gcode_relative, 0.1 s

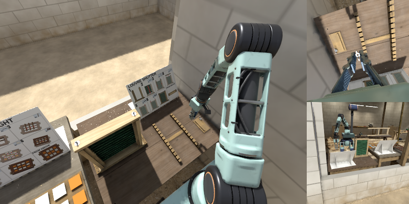R 362 -301 183, 1 0 -100, -1 100 0, 14. Base. Camera 112 182 948, 50 -34 -79, -54 -84 1

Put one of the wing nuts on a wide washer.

G91 G1 X6.6 Y16.9 Z14.1 A0.0 B0.0 C0.0 S0.4
